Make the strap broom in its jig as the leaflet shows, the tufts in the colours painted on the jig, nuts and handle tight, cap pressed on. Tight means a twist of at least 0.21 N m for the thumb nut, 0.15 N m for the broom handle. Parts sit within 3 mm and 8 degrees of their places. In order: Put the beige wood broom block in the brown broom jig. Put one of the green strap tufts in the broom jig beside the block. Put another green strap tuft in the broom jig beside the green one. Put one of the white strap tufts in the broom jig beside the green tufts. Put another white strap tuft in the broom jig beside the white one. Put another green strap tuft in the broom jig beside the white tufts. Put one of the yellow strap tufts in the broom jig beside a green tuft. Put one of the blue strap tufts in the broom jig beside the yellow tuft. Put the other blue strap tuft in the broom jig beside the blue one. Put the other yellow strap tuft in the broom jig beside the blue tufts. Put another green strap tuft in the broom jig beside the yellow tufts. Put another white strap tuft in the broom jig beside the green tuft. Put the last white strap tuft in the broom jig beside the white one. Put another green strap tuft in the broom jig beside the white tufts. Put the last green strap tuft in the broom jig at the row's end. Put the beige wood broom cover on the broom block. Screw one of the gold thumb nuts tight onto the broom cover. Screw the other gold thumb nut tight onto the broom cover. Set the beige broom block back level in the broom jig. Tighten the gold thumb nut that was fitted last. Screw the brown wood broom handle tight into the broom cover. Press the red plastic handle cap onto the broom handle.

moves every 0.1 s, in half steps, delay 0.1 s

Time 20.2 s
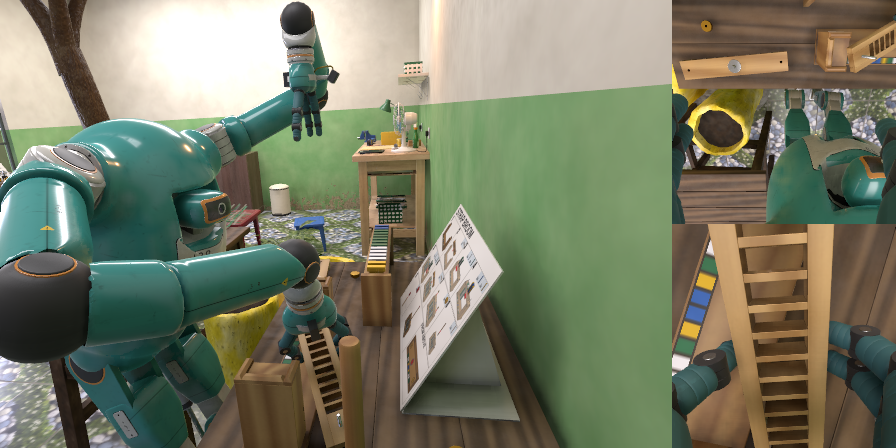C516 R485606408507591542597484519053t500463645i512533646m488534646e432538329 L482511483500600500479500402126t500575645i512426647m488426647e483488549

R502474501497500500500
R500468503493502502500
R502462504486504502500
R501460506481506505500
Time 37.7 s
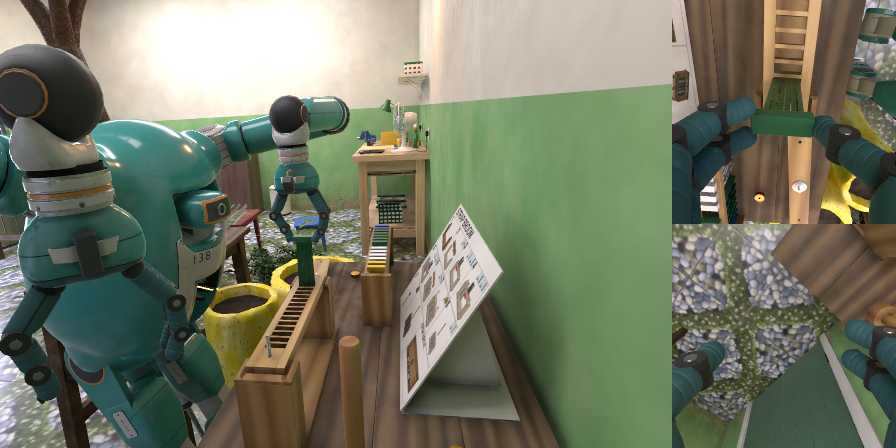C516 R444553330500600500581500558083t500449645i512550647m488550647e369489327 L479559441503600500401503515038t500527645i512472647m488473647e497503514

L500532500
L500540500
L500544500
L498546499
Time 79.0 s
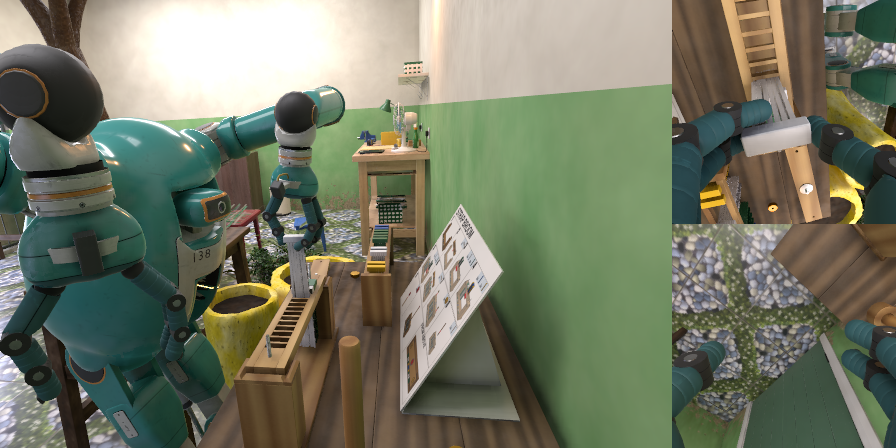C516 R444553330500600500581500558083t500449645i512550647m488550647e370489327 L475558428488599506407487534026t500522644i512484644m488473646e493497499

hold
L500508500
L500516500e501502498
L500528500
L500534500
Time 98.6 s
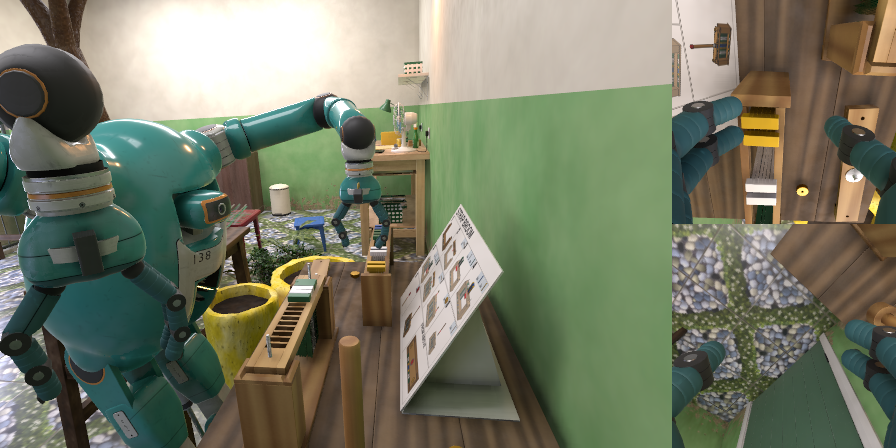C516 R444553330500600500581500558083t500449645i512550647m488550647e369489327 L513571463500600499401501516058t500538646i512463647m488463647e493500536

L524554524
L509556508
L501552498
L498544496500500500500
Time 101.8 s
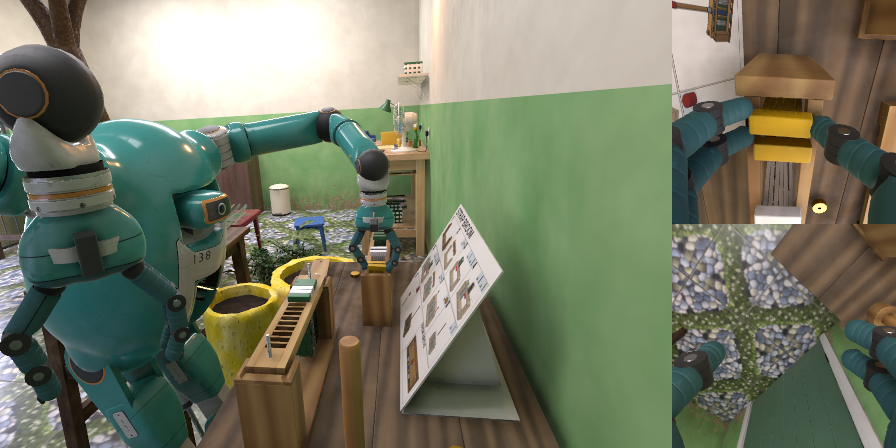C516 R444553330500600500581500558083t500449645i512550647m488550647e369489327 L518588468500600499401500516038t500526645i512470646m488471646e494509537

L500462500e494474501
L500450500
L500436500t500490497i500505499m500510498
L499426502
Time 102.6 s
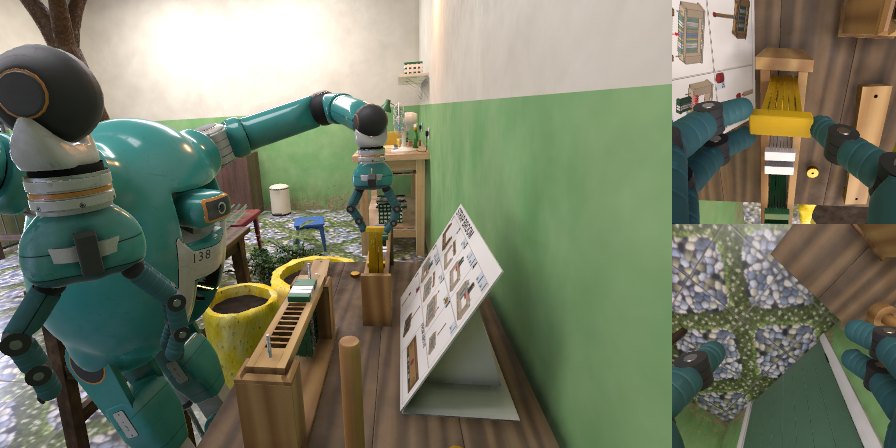C516 R444553330500600500581500558083t500449645i512550647m488550647e370489327 L518560468501600499401501516038t500526645i512471646m488472646e490495538

L486422486
L469436465
L454456442
L441482430
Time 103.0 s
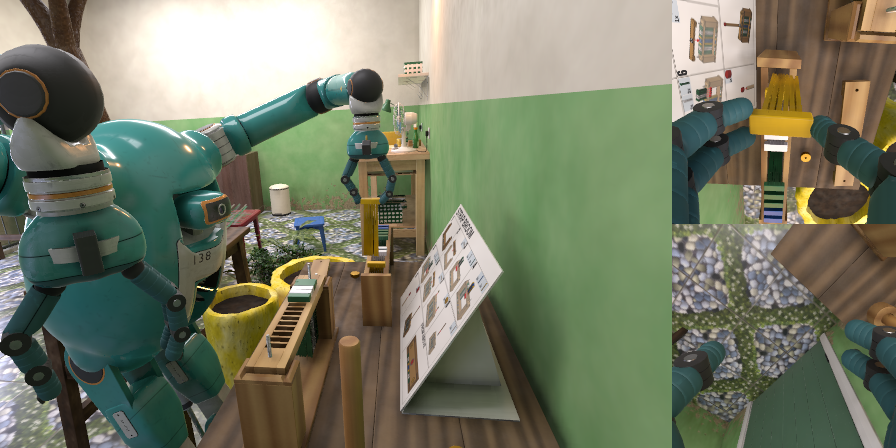C516 R444553330500600500581500558083t500449645i512550647m488550647e369489327 L513545463501600499401501516038t500526645i512471646m488472646e489488533

L433496423
L432500422501502498500e504480434
L432498422
L432496422
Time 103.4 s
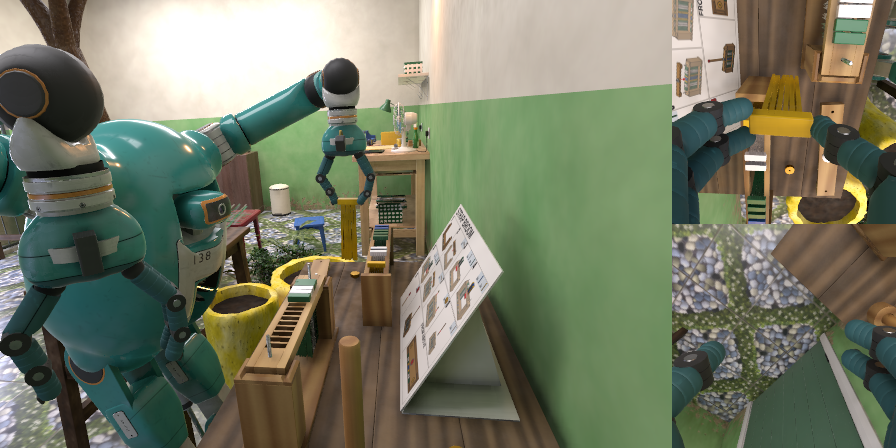C516 R444553330499600500581500558083t500449645i512550647m488550647e369489327 L501544449501600500401501516038t500526645i512471646m488472646e490485523

L433494421
L433496421500500500500
L435496425e484482421
L438496430
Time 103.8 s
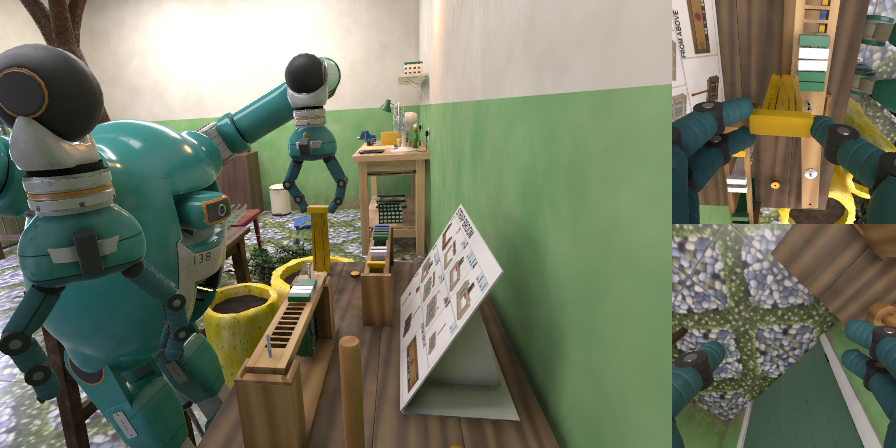C516 R444553330499600500581500558083t500449645i512550647m488550647e369489327 L484543430502600501401501517038t500526645i512471646m488472646e488481502

L451508446498500499500
L471532469
L489540488
L495534496
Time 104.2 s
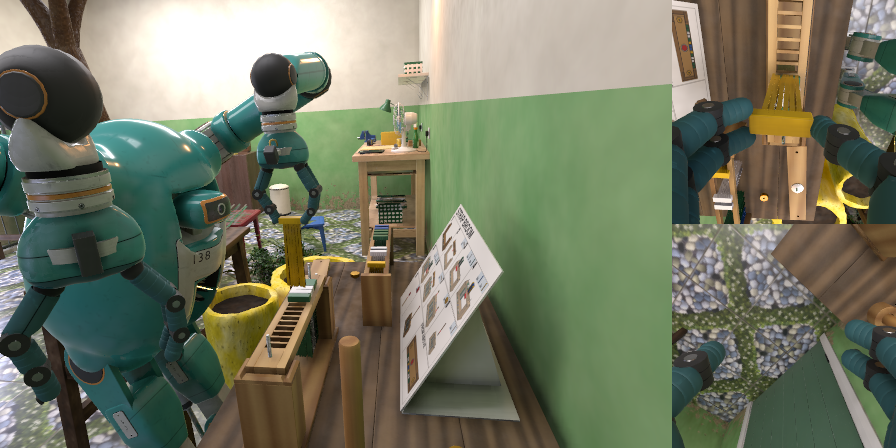C516 R444553330499600500581500558083t500449645i512550647m488550647e370489327 L475546421502600501401502516038t500526645i512471646m488472646e487482494

L498524499
L500516500
L501508498
hold
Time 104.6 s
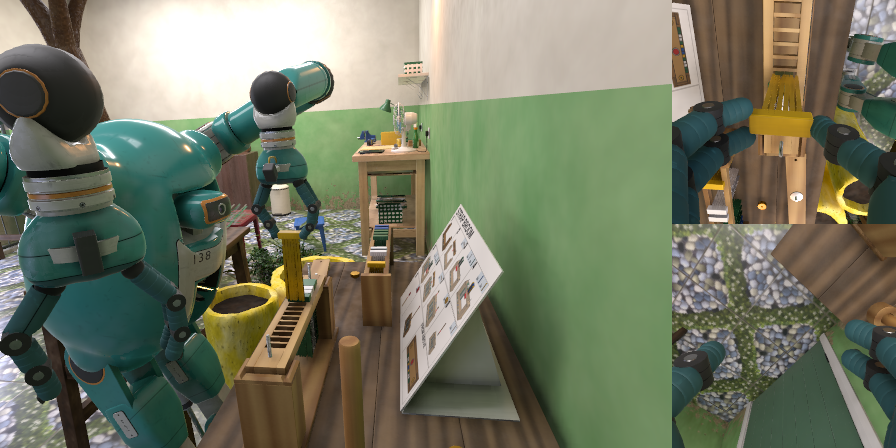C516 R444553330500600500581500558083t500449645i512550647m488550647e369489327 L475551420502600500401502516038t500526645i512471646m488472646e488484493

hold
hold
L499502502501498498500
L500506503500498497500
L500508503500498497500
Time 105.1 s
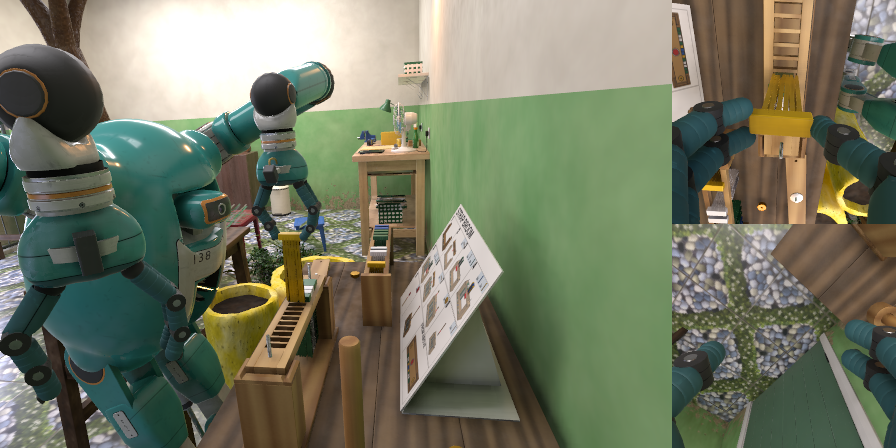C516 R444553330500600500581500558083t500449645i512550647m488550647e369489327 L475552420503600500401503516038t500526645i512471646m488472646e488484493

L500506503498496499500
L499506502
L500506500
L498506499
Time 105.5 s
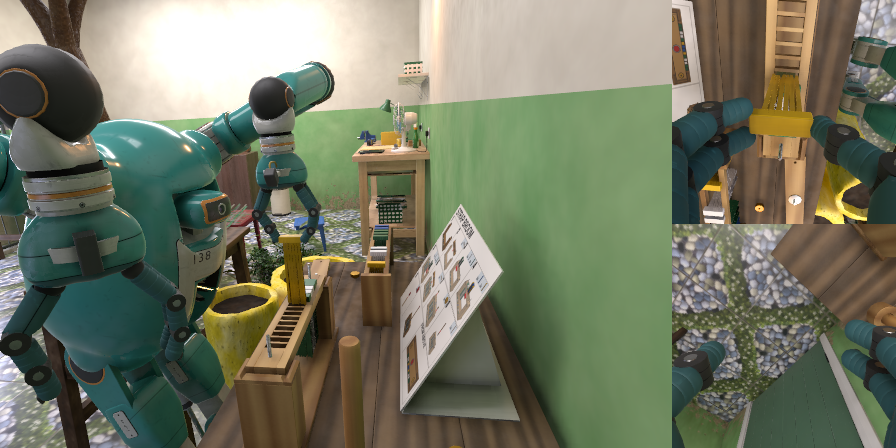C516 R444553330500600500581500558083t500449645i512550647m488550647e369489327 L475553421504600500401504514038t500526645i512471646m488472646e488484494

hold
L500500500
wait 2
L501500498
L500500497
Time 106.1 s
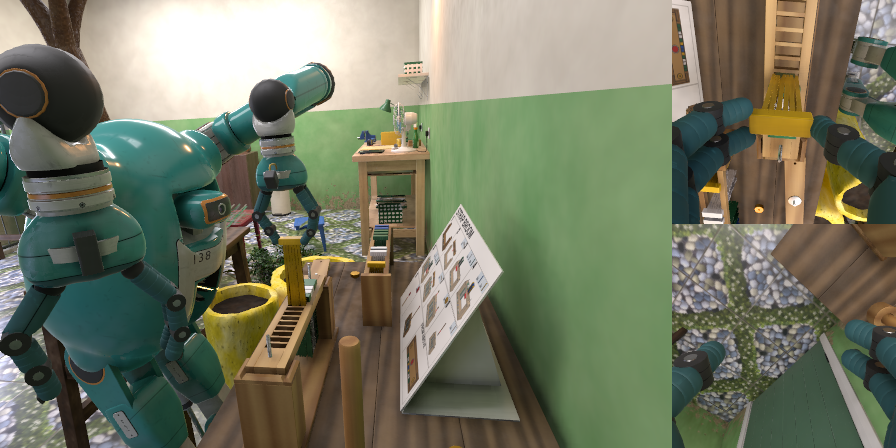C516 R444553330500600500581500558083t500449645i512550647m488550647e369489327 L475553421504600500401504514038t500526645i512471646m488472646e488485493

hold
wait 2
L500502500
L500506500
L500508500
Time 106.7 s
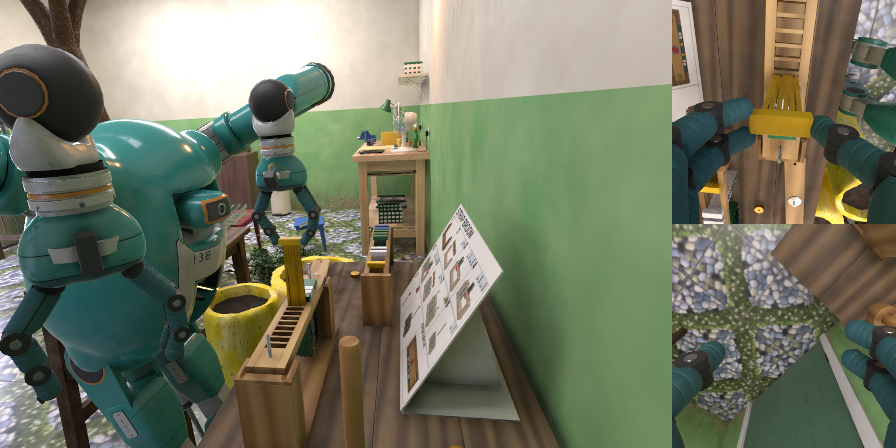C516 R444553330500600500581500558083t500449645i512550647m488550647e369489327 L475554420504600500401504514038t500526645i512471646m488472646e488485493

L500508500
hold
hold
hold
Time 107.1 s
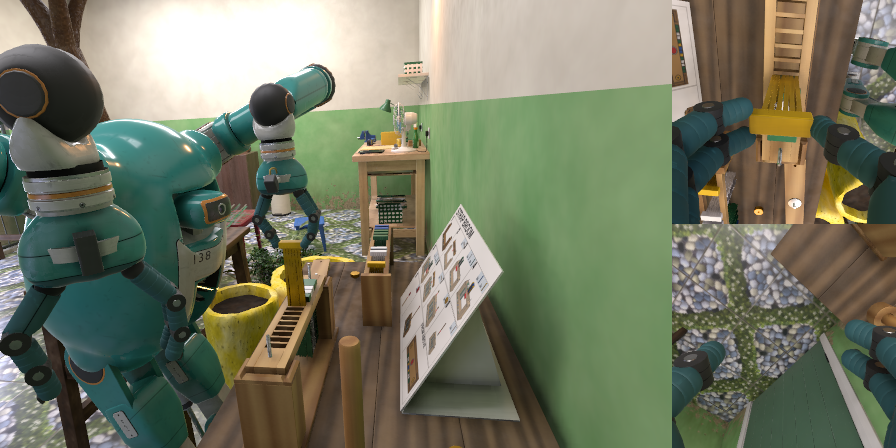C516 R444553330500600500581500558083t500449645i512550647m488550647e369489327 L475555420504600500401504514038t500526645i512471646m488472646e488485493

L500506500
L502514501
L502526501
L500534500
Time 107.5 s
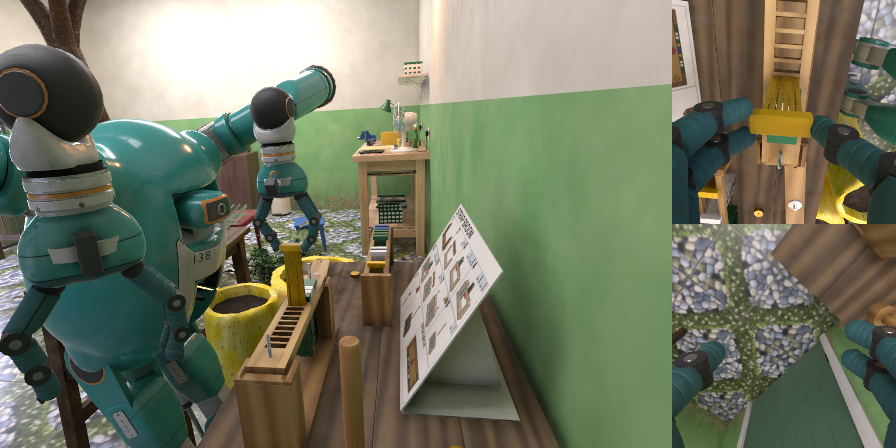C516 R444553330500600500581500558083t500449645i512550647m488550647e369489327 L475558420504600500401504514038t500526645i512471646m488472646e489487493

L500542500e503516493
L500548500
L502548501
L502550501
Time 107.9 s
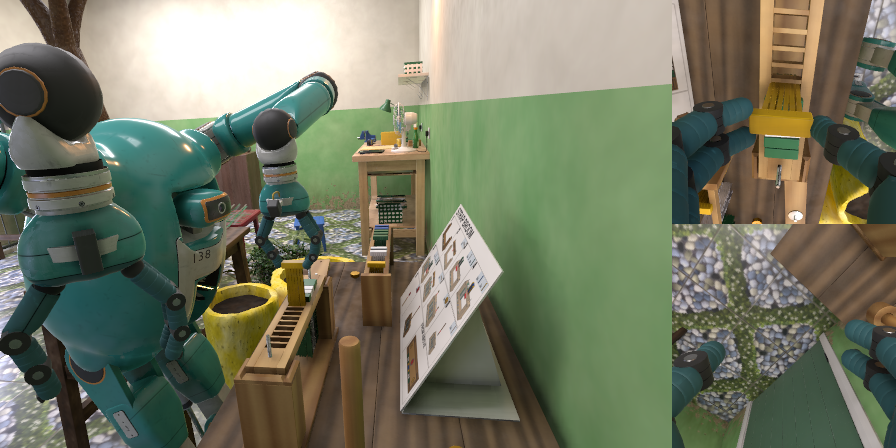C516 R444553330500600500581500558083t500449645i512550647m488550647e369489327 L475566420504600500401504514038t500526645i512471646m488472646e489490492

L503548500
L500548500
L500540500
L500532500
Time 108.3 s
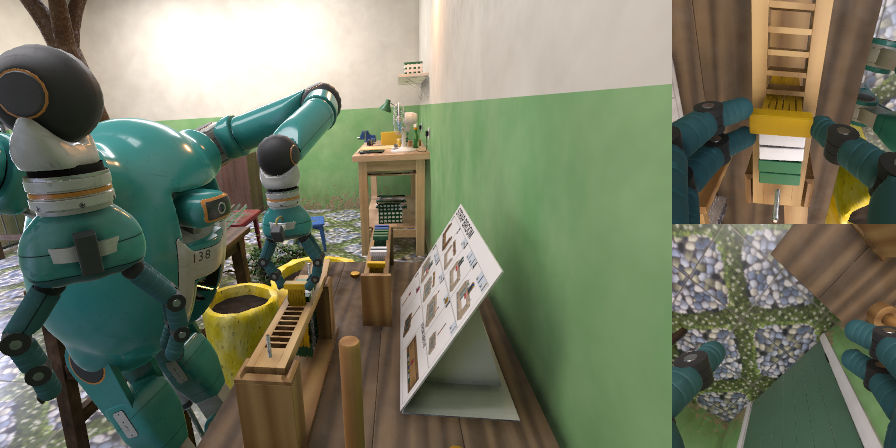C516 R444553330500600500581500558083t500449645i512550647m488550647e370489327 L475577421503600500401503514038t500526645i512471646m488472646e491496490

L500522500
L501516498
hold
hold
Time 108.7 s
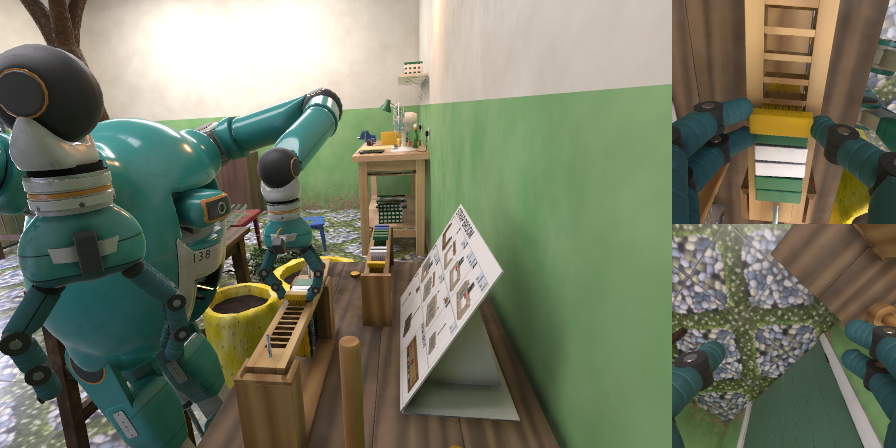C516 R444553330500600500581500558083t500449645i512550647m488550647e369489327 L475581420504600500401504514038t500526645i512471646m488472646e492499489

L500500500
hold
Lt500493498i500504499m500507498
Lt500498500i500501500m500502500
Lt500501500i500499500m500499500
Lt500502500i500498500m500498500
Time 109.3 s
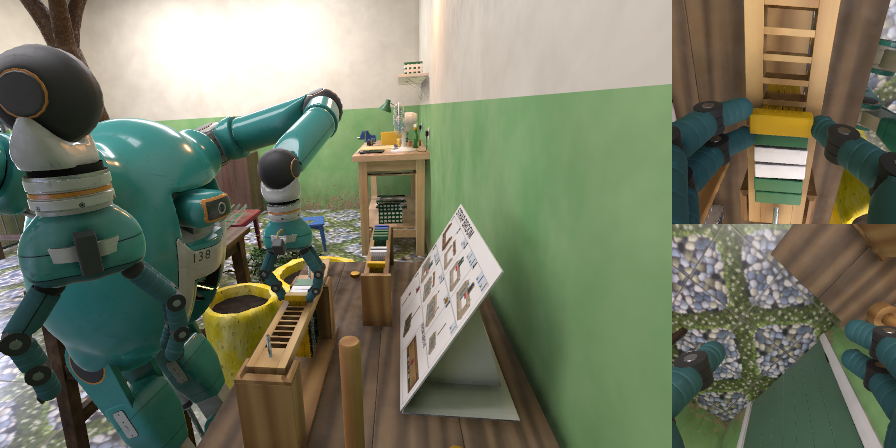C516 R444553330500600500581500558083t500449645i512550647m488550647e369489327 L475581420504600500401504514040t500528645i512470646m488472647e492499489

Lt500503500i500496500m500497500
Lt500504500i500495500m500496500
Lt500509500i500493500m500493500
Li500496500
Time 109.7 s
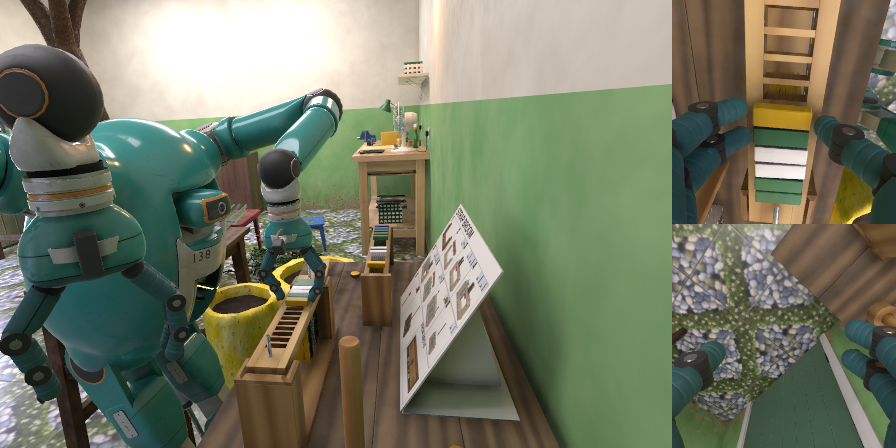C516 R444553330500600500581500558083t500449645i512550647m488550647e369489327 L475581420504600500401504514049t500532645i512465646m488468646e492499489

hold
Li500500501
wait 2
L500492500
L500480500
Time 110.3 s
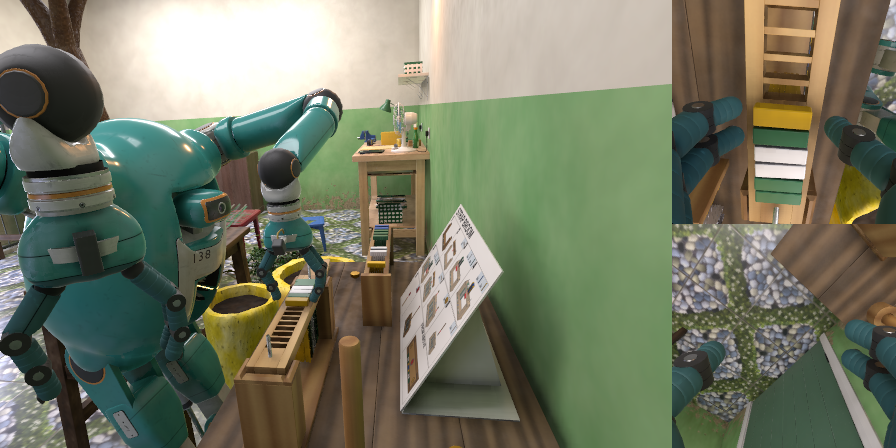C516 R444553330500600500581500558083t500449645i512550647m488550647e369489327 L475581420504600500401504514057t500538645i512463647m488464646e492499489

L500462500e495472503
L501450506
L510448529
L521452553
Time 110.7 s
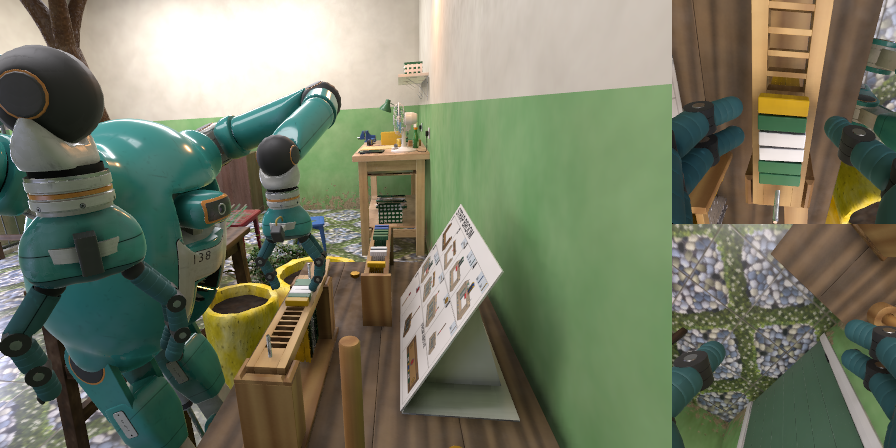C516 R444553330499600500581500558083t500449645i512550647m488550647e370489327 L475574421504600500401504514057t500538645i512463647m488464646e491494490

L534474579
L540492591502502501500
L543502596e505500599
L544504595
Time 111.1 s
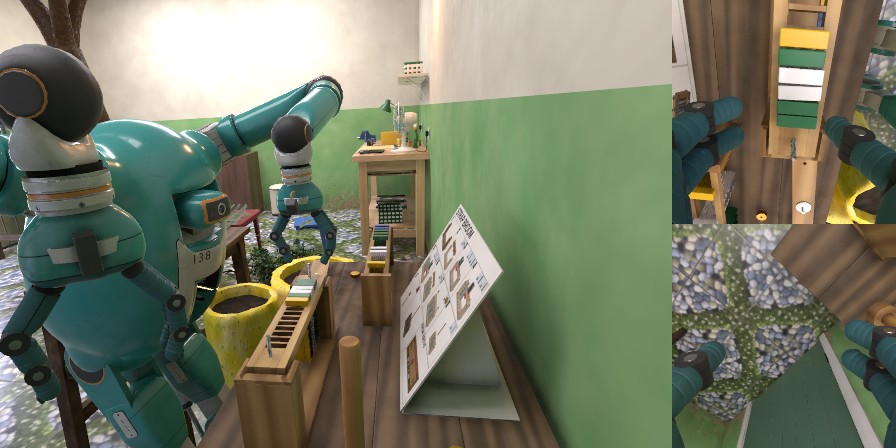C516 R444553330500600500581500558083t500449645i512550647m488550647e369489327 L483568438503600500401503515057t500538645i512463647m488464646e493491513

L542504595
L539506595500500503500
L539504595e479502593
L540502594
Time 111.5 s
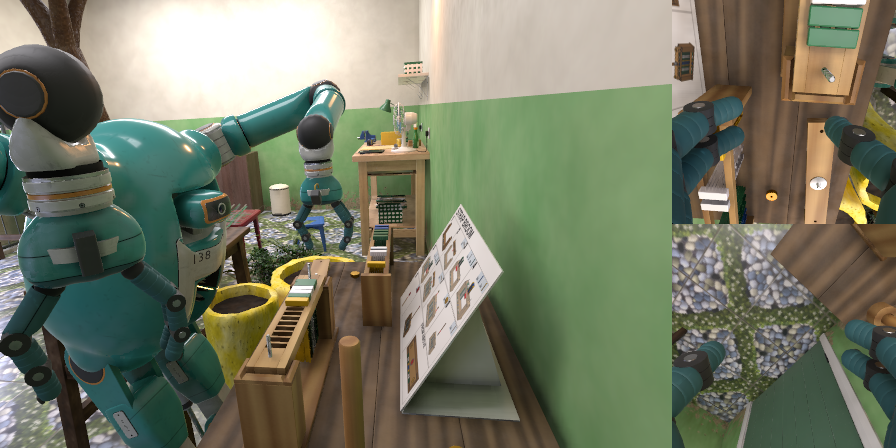C516 R444553330500600500581500558083t500449645i512550647m488550647e369489327 L492569459502600499401502515057t500538645i512463647m488464646e491492534

L540500594
L540498594
L540500597
L540500597502500501500e456504570
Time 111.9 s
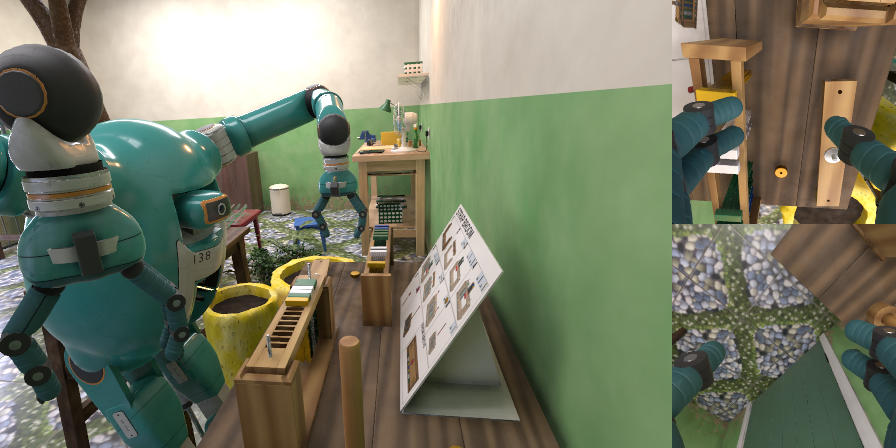C516 R444553330500600500581500558083t500449645i512550647m488550647e369489327 L500569477502600499401502515057t500538645i512463647m488464646e485493549

L542502595
L542502595
L539510598
L542502598500502500500
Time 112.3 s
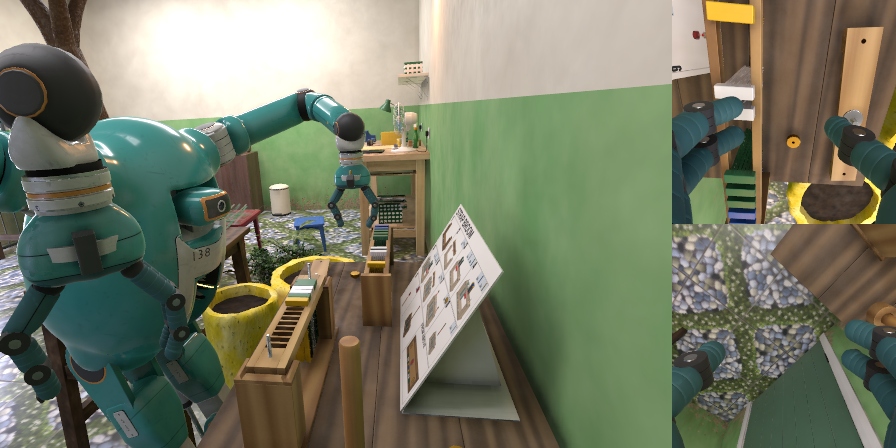C516 R444553330499600500581500558083t500449645i512550647m488550647e370489327 L510570500501600499401501515057t500538645i512463647m488464646e474496566

L542500598
L540500597
L540500594
L540502594502500501500e478500518
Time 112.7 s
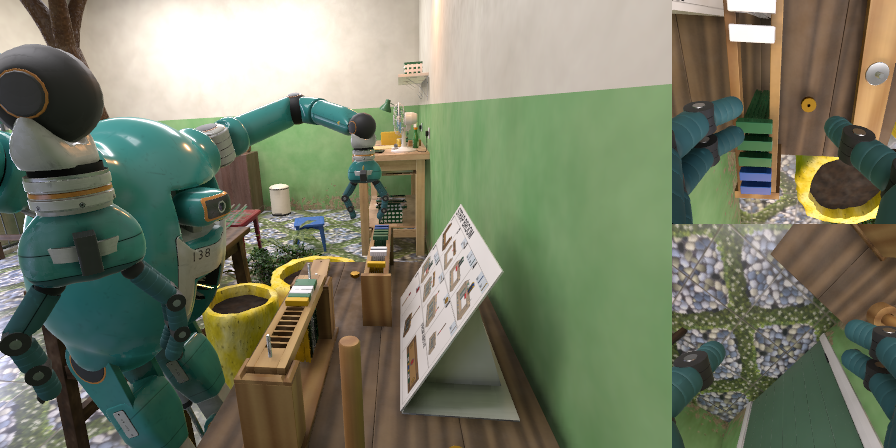C516 R444553330500600500581500558083t500449645i512550647m488550647e369489327 L519570521501600499401501516057t500538645i512463647m488464646e466497574

L540504597
L539508593
L531528576
L524544553
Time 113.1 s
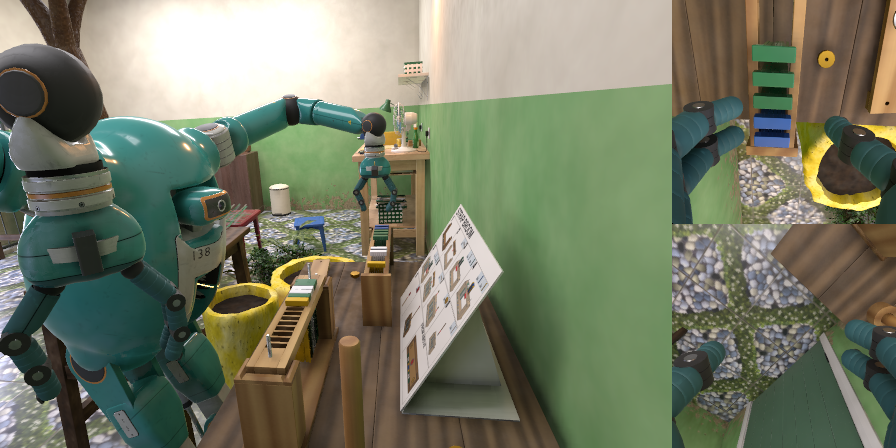C516 R444553330500600500581500558083t500449645i512550647m488550647e370488327 L526571538500600499401500516057t500538645i512463647m488464646e463498576

L513554526
L505556507
L501550498
L500544500500500500500e509506495
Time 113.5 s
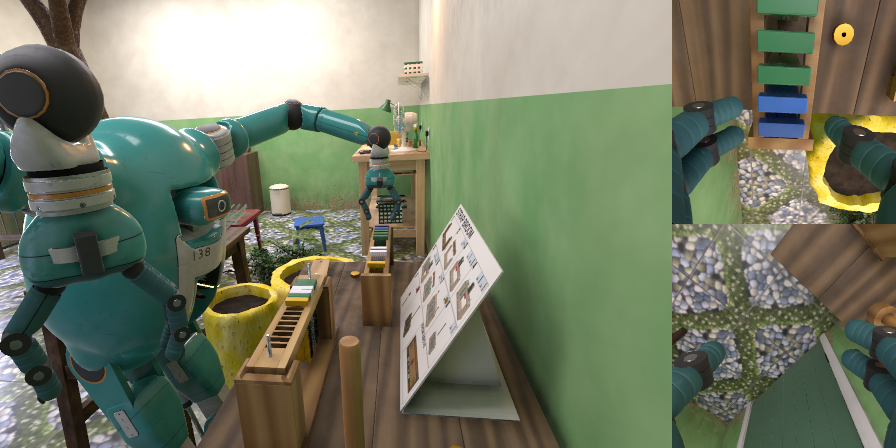C516 R444553330500600500581500558083t500449645i512550647m488550647e370489327 L530583545500600500401500516057t500538645i512463647m488464646e466503576

L500534500
L501522498
L500508500
hold
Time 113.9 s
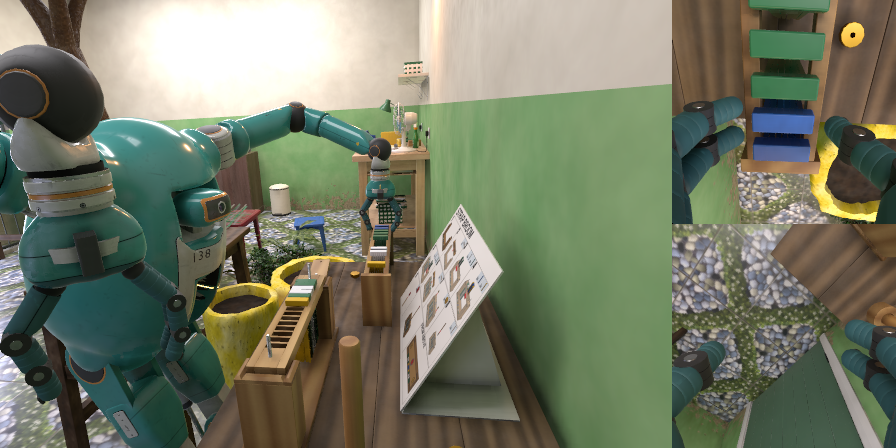C516 R444553330500600500581500558083t500449645i512550647m488550647e369489327 L530589545500600500401500516057t500538645i512463647m488464646e467503575

hold
hold
L501500498
L500500497
L500500497
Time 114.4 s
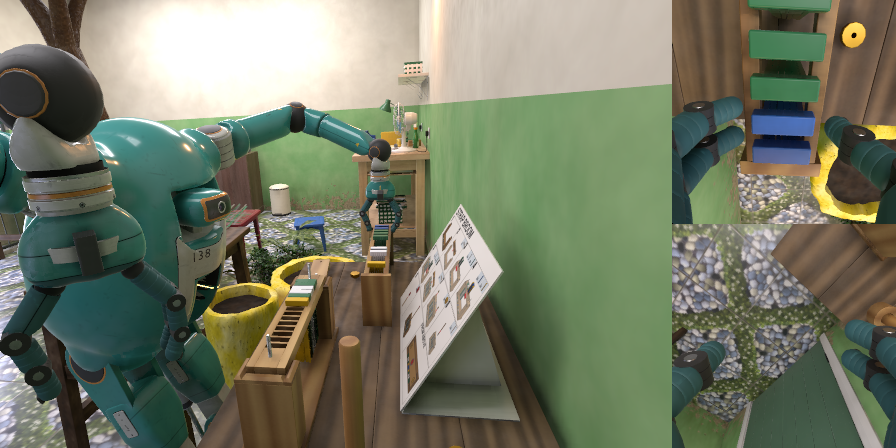C516 R444553330500600500581500558083t500449645i512550647m488550647e369489327 L530589545500600500401500516057t500538645i512463647m488464646e467503575

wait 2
Lt500495500i500505500m500505500
hold
Lt500495500i500505500m500505500
Lt500495500i500506500m500505500
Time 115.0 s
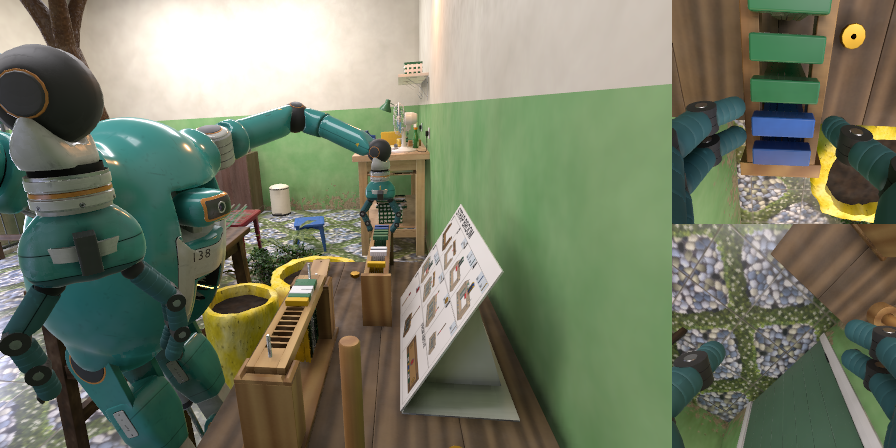C516 R444553330500600500581500558083t500449645i512550647m488550647e370489327 L530589545500600500401500516050t500534645i512467647m488467646e467503575

Lt500495500i500506500m500505500
Lt500495500i500506500m500505500
Lt500495500i500501499m500501500
Lt500499500i500502499
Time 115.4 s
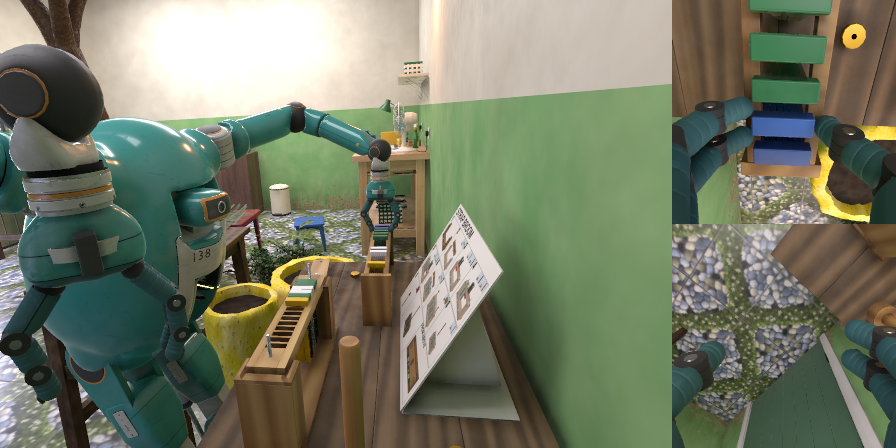C516 R444553330500600500581500558083t500449645i512550647m488550647e369489327 L530589545500600499401500516041t500529645i512471647m488471647e467503575

Lt500496499i500505499m500504499
Lt500492498i500509498m500508498
Lt500490497i500511498m500510498
hold
Li500511498m500510498
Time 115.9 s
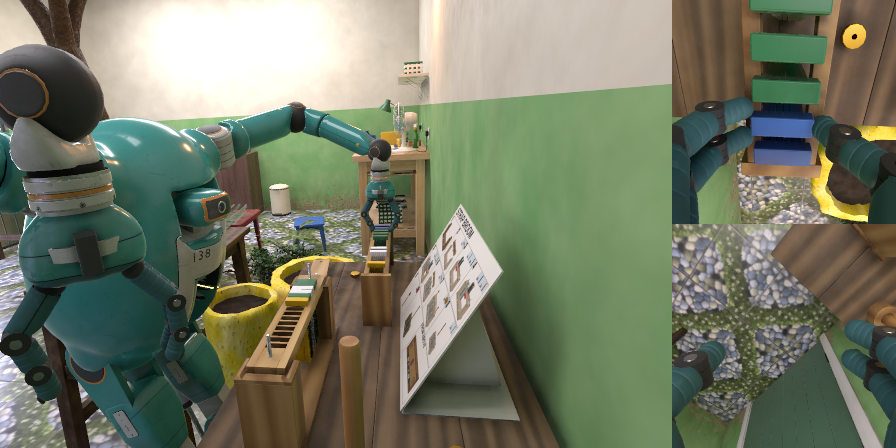C516 R444553330500600500581500558083t500449645i512550647m488550647e369489327 L530589545500600499401500516039t500527645i512471647m488471647e467503575

Lt500491498
hold
hold
L500492500
L498482499
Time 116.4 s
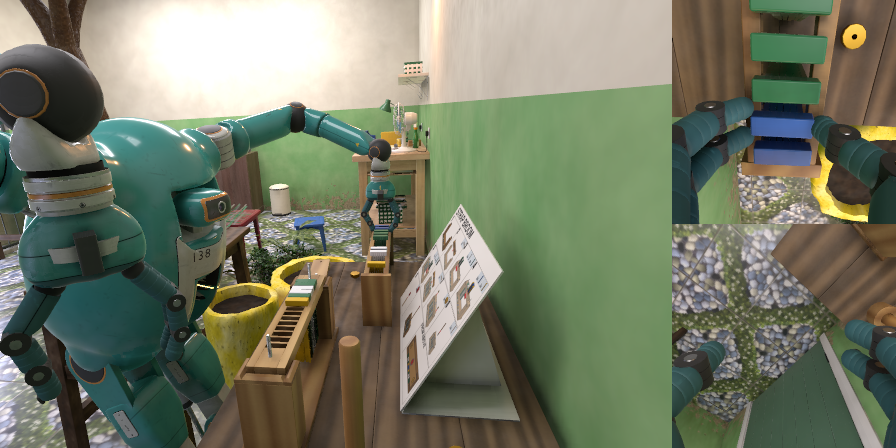C516 R444553330499600500581500558083t500449645i512550647m488550647e370489327 L530589545500600499401500516039t500527645i512471647m488471647e467503575

L500472500
L499466502t500490497m500510498
L500454500
L501438498
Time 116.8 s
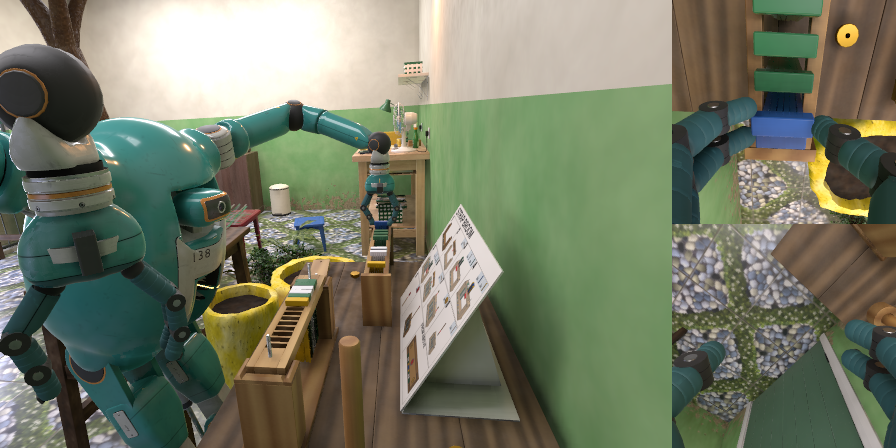C516 R444553330500600500581500558083t500449645i512550647m488550647e369489327 L530581545500600500401500516038t500527645i512473647m488472647e465501576

L501422498
L500410497
L498406499
L498408499
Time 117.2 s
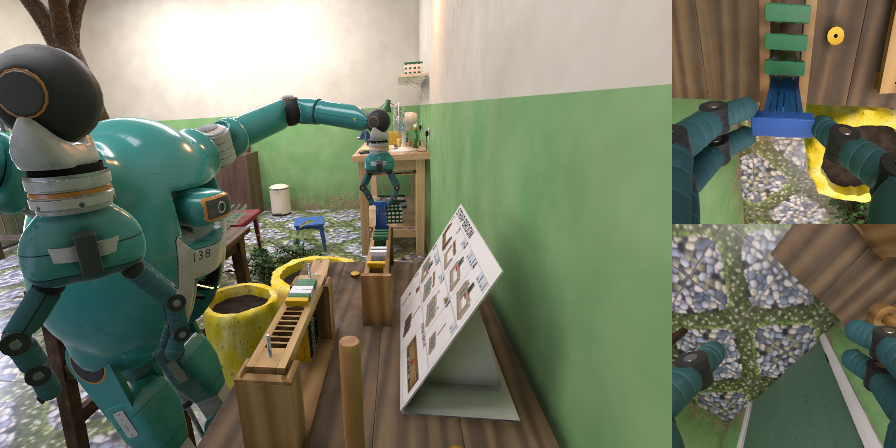C516 R444553330500600500581500558083t500449645i512550647m488550647e369489327 L530563545501600499401501516038t500527645i512473647m488472647e462497577

L498412493
L492416481
L482436452e502478488
L470460425
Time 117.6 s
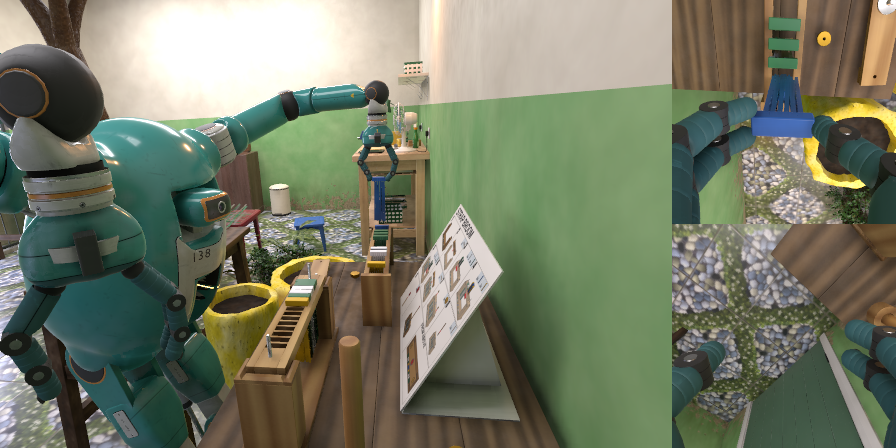C516 R444553330500600500581500558083t500449645i512550647m488550647e370489327 L528546540501600499401501516038t500527645i512473647m488472647e462493576

L463482409
L460492403
L458502402500500500500
L458500402e524484473
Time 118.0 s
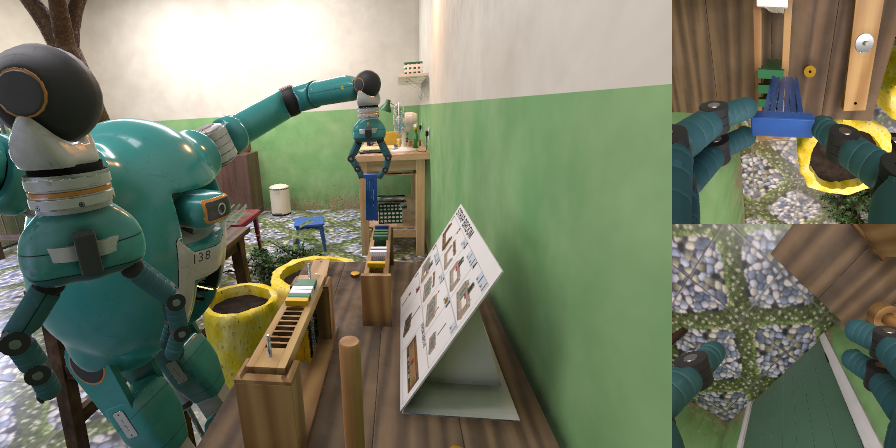C516 R444553330500600500581500558083t500449645i512550647m488550647e369489327 L520543522501600500401501516038t500527645i512473647m488472647e464491573

L459498401
L459498401
L460504403
L460498406498500499500e533480452
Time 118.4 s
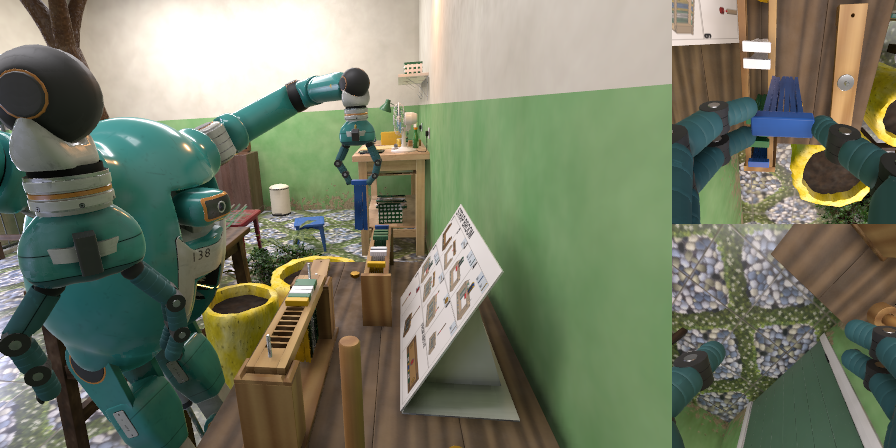C516 R444553330499600500581500558083t500449645i512550647m488550647e370489327 L510543499501600500401501516037t500527645i512473647m488472647e472487564

L461498405
L461498402
L461500399e538482428
L462496400
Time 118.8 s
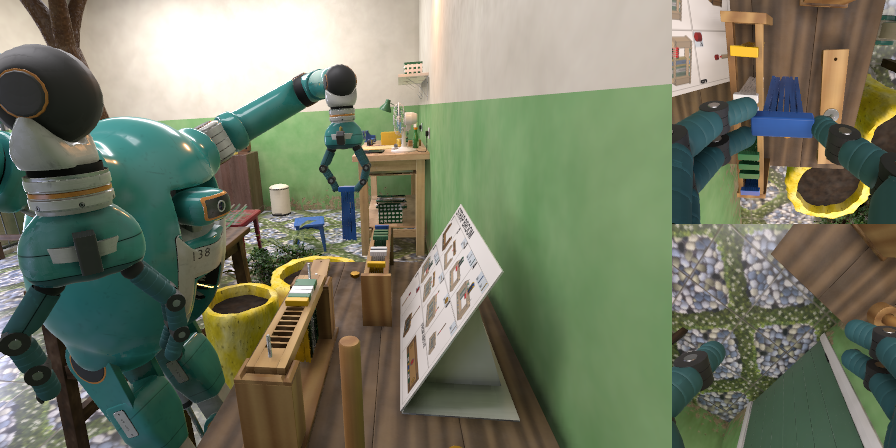C516 R444553330499600500581500558083t500449645i512550647m488550647e370488327 L501543478501600500401501516037t500527645i512473647m488472647e480483550

L461496402
L458502405500500500500e528482414
L460498403
L458498402
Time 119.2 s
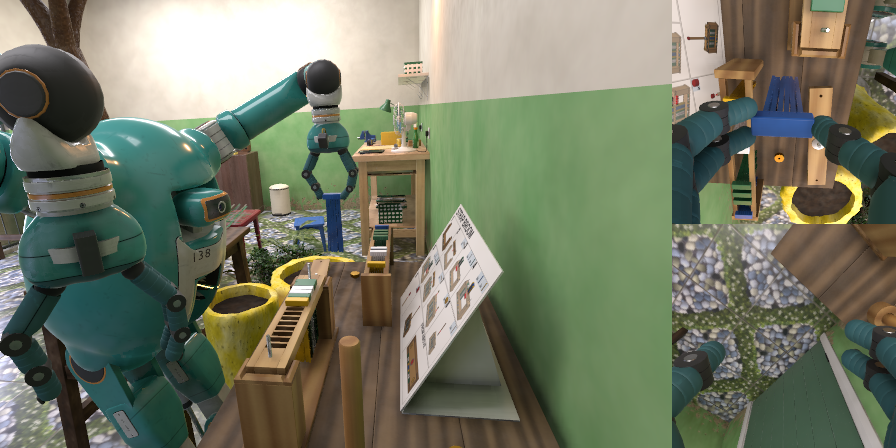C516 R444554330499600500581501558083t500449645i512550647m488550647e370489327 L493543460501600501401501516037t500527645i512473647m488472647e484480536

L459486401
L458498405e502484404
L457500404
L456500401
